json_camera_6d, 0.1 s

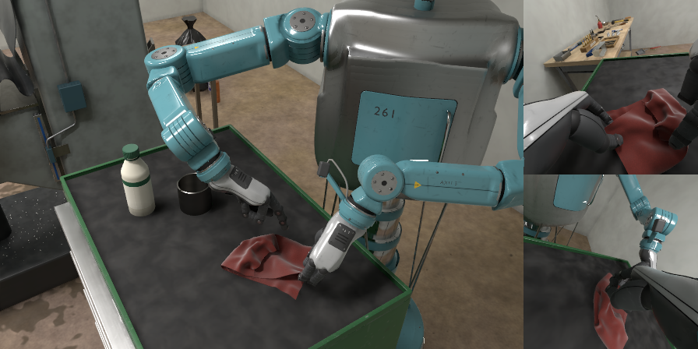R -20 97 915, 2 80 60, 96 16 -25, 0, tips 33 78 94, 29 110 122, 5 41 64. L 82 173 871, -33 53 78, 36 -69 62, 5, tips 15 -34 125, 15 -64 125, 6 -43 74. Camera 687, 0 -80 -61
{"right": {"position": [-0.020, 0.097, 0.915], "rotation": [0.295, -0.582, 0.758, 0.955, 0.164, -0.246], "gripper": 0.000, "thumb": [0.033, 0.078, 0.094], "index": [0.029, 0.110, 0.122], "middle": [0.005, 0.041, 0.064]}, "left": {"position": [0.082, 0.173, 0.871], "rotation": [-0.872, -0.487, -0.039, 0.360, -0.694, 0.623], "gripper": 0.005, "thumb": [0.015, -0.034, 0.125], "index": [0.015, -0.064, 0.125], "middle": [0.006, -0.043, 0.074]}}

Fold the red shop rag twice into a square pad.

{"right": {"position": [-0.020, 0.097, 0.915], "rotation": [0.295, -0.582, 0.758, 0.955, 0.163, -0.246], "gripper": 0.000, "thumb": [0.033, 0.078, 0.094], "index": [0.029, 0.110, 0.122], "middle": [0.005, 0.041, 0.064]}, "left": {"position": [0.081, 0.175, 0.869], "rotation": [-0.872, -0.488, -0.039, 0.361, -0.694, 0.623], "gripper": 0.000, "thumb": [0.015, -0.039, 0.125], "index": [0.016, -0.059, 0.125], "middle": [0.006, -0.044, 0.074]}}
